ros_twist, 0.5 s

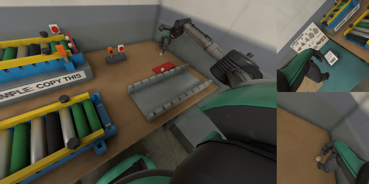R 630 -585 902, 3 -1 -100, 93 -36 3, 32, tips 15 23 125, 24 70 125, 7 70 126, -10 40 66, -21 39 59. L 274 559 1063, 1 0 -100, -98 19 -1, 46, tips 15 -16 124, 24 -78 126, 7 -77 125, -10 -40 66, -22 -39 59. Base. Head -32 42. Camera 145 -44 1244, 50 -39 -77, -52 -85 9

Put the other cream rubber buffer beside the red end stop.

right_twist: {linear: {x: 0.013, y: -0.011, z: -0.006}, angular: {x: 0.00, y: 0.00, z: 0.05}}
right_gripper: {position: 0.032}
right_thumb: {thumb_x: 0.000, thumb_y: 0.000, thumb_z: 0.000}
right_index: {index_x: 0.000, index_y: 0.000, index_z: 0.000}
right_middle: {middle_x: 0.000, middle_y: 0.000, middle_z: 0.000}
right_ring: {ring_x: 0.000, ring_y: 0.000, ring_z: 0.000}
right_little: {little_x: 0.000, little_y: 0.000, little_z: 0.000}
left_twist: {linear: {x: 0.000, y: 0.000, z: 0.000}, angular: {x: 0.00, y: 0.00, z: 0.00}}
left_gripper: {position: 0.046}
left_thumb: {thumb_x: 0.000, thumb_y: 0.000, thumb_z: 0.000}
left_index: {index_x: 0.000, index_y: 0.000, index_z: 0.000}
left_middle: {middle_x: 0.000, middle_y: 0.000, middle_z: 0.000}
left_ring: {ring_x: 0.000, ring_y: 0.000, ring_z: 0.000}
left_little: {little_x: 0.000, little_y: 0.000, little_z: 0.000}
cmd_vel: {linear: {x: 0.000, y: 0.000}, angular: {z: 0.000}}
head: {pan: 0.00, tilt: 0.00}
